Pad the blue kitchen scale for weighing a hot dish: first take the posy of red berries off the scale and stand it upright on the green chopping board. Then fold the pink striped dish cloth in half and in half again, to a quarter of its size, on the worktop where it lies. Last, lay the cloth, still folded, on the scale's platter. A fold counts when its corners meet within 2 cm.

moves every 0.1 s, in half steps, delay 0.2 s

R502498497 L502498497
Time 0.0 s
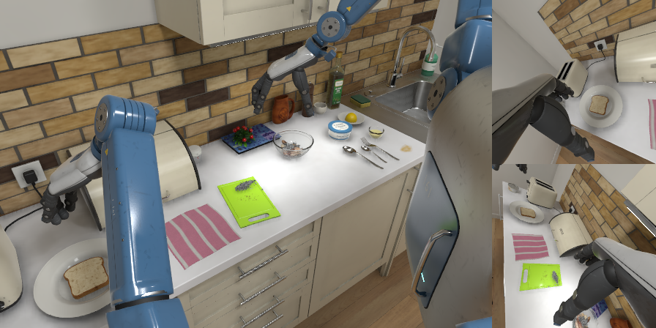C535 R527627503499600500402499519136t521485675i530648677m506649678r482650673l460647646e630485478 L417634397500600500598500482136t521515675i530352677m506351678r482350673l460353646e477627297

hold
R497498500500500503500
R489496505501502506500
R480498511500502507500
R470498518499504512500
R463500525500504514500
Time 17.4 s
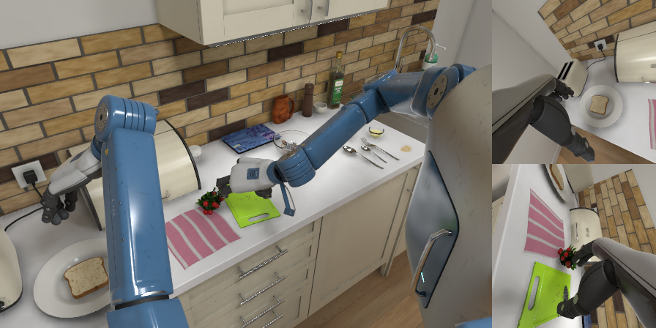C535 R497690477494579561400491503110t521501676i534632678m509632678r486557594l470555585e610619516 L417634397500600500598500482136t521515675i530352677m506351678r482350673l460353646e477627297

R474516484527470504500e491512496
R476518486527468504500e492506497
R475516487525468503500
R476516488525470503500
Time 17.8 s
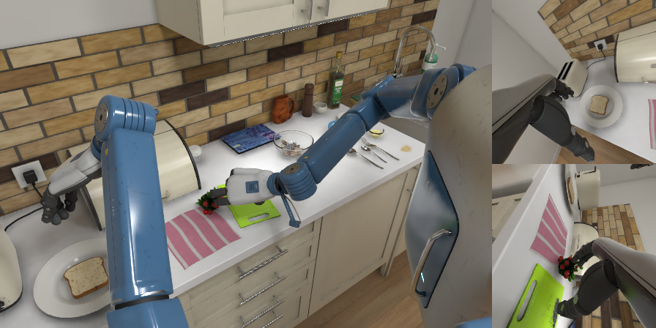C535 R490692474479567572402491481110t521501676i534632678m509632678r486557594l470555585e609623514 L417634397500600500598500482136t521515675i530352677m506351678r482350673l460353646e477627297

R475516490525470503500
R475516490525470503500
R479514495523470502500
R483514500520474502500
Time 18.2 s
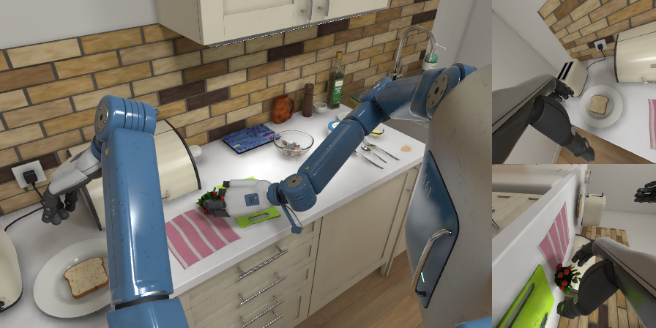C535 R484695473463552577409495459110t521501676i534632678m509632678r486557594l470555585e608625514 L417634397500600500598500482136t521515675i530352677m506351678r482350673l460353646e477627297

R480514511512484504500
R478516521503494502500
R476514527
R478514531
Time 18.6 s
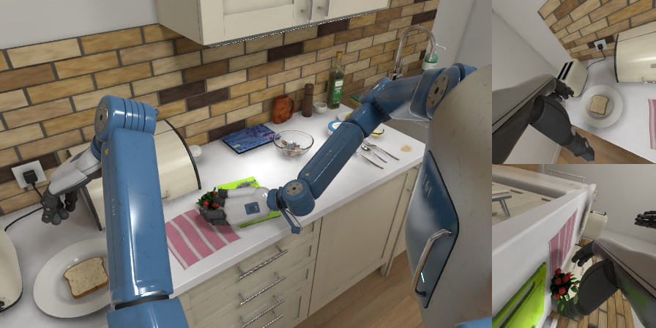C535 R479698473449540576417500444110t521501676i534632678m509632678r486557594l470555585e608625514 L417634397500600500598500482136t521515675i530352677m506351678r482350673l460353646e477627297

R480514532
R481514531
R482512529
R483512527
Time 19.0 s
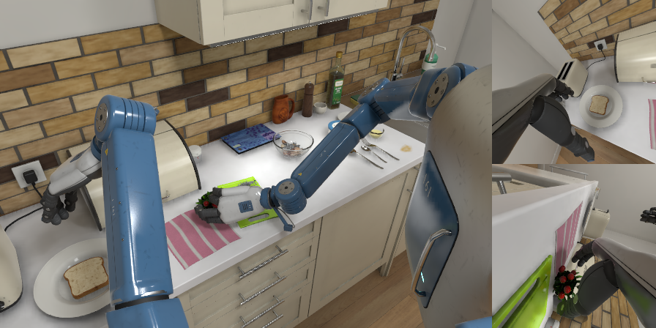C535 R473701479449541576417500444110t521501676i534632678m509632678r486557594l470555585e607625513 L417634397500600500598500482136t521515675i530352677m506351678r482350673l460353646e477627297

R489506516
R497502505
hold
hold
